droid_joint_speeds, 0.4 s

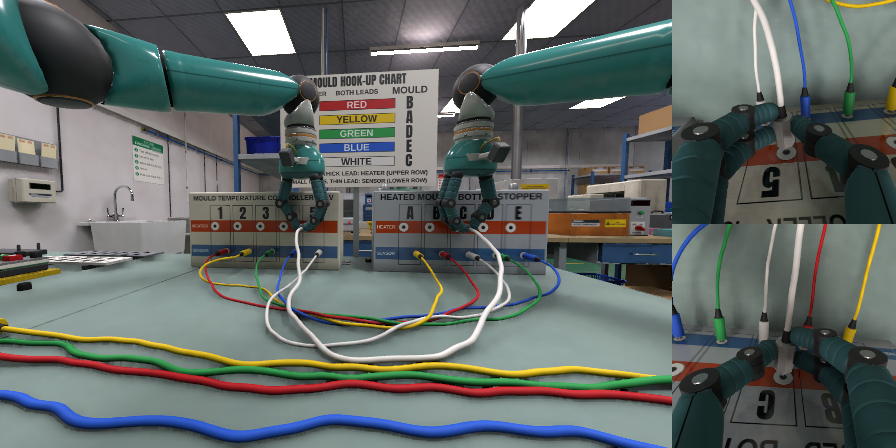R joints 114 61 -63 80 90 -99 -51, 615 -209 104, 9 0 -100, -11 99 -1, 10, tips 0 -13 145, 12 13 146, -12 14 147. L joints 121 47 -70 72 92 -97 -48, 623 100 104, 8 0 -100, 18 98 1, 9, tips 0 14 145, 12 -12 146, -12 -14 147. Torso joints 355. Base. Camera 182 6 124, 100 6 -5, 6 -100 0

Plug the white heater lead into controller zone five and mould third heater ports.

[0.00, -0.03, -0.01, -0.06, -0.01, 0.00, -0.03, 1.00, 0.000, 0.000, 0.000, 0.000, 0.000, 0.000, 0.000, 0.000, 0.000, 0.01, -0.02, 0.00, -0.06, -0.01, 0.00, -0.04, 1.00, 0.000, 0.000, 0.000, 0.000, 0.000, 0.000, 0.000, 0.000, 0.000, 0.000, 0.000, 0.000, 0.000]
